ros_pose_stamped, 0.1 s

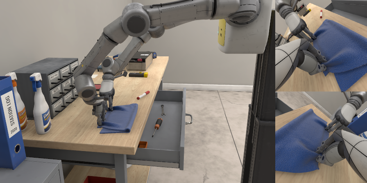R 675 59 173, 0 0 -100, -1 100 0, 0, tips 17 40 135, 28 56 136, 5 55 136, -11 43 66. L 669 228 172, 0 0 -100, -2 100 0, 0, tips 17 -39 135, 27 -54 136, 10 -55 136, -11 -44 68. Camera 282 1288 688, 18 -93 -32, -98 -18 -3
right_pose: {position: {x: 0.6746, y: 0.0595, z: 0.1731}, orientation: {x: -0.007, y: 1.000, z: 0.000, w: 0.001}}
right_gripper: {position: 0.0000}
right_thumb: {thumb_x: 0.0167, thumb_y: 0.0397, thumb_z: 0.1353}
right_index: {index_x: 0.0277, index_y: 0.0556, index_z: 0.1358}
right_middle: {middle_x: 0.0054, middle_y: 0.0548, middle_z: 0.1362}
right_ring: {ring_x: -0.0108, ring_y: 0.0435, ring_z: 0.0662}
left_pose: {position: {x: 0.6687, y: 0.2279, z: 0.1725}, orientation: {x: -0.010, y: 1.000, z: 0.000, w: 0.000}}
left_gripper: {position: 0.0000}
left_thumb: {thumb_x: 0.0165, thumb_y: -0.0389, thumb_z: 0.1353}
left_index: {index_x: 0.0273, index_y: -0.0544, index_z: 0.1358}
left_middle: {middle_x: 0.0096, middle_y: -0.0554, middle_z: 0.1357}
left_ring: {ring_x: -0.0105, ring_y: -0.0437, ring_z: 0.0681}

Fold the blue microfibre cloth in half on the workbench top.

right_pose: {position: {x: 0.6683, y: 0.0589, z: 0.1870}, orientation: {x: -0.010, y: 1.000, z: -0.001, w: 0.000}}
right_thumb: {thumb_x: 0.0207, thumb_y: 0.0725, thumb_z: 0.1208}
right_index: {index_x: 0.0220, index_y: 0.0411, index_z: 0.1292}
right_middle: {middle_x: 0.0054, middle_y: 0.0397, middle_z: 0.1276}
right_ring: {ring_x: -0.0108, ring_y: 0.0445, ring_z: 0.0632}
left_pose: {position: {x: 0.6643, y: 0.2278, z: 0.1868}, orientation: {x: -0.009, y: 1.000, z: -0.001, w: 0.000}}
left_thumb: {thumb_x: 0.0203, thumb_y: -0.0718, thumb_z: 0.1214}
left_index: {index_x: 0.0213, index_y: -0.0393, index_z: 0.1296}
left_middle: {middle_x: 0.0050, middle_y: -0.0413, middle_z: 0.1281}
left_ring: {ring_x: -0.0105, ring_y: -0.0437, ring_z: 0.0657}
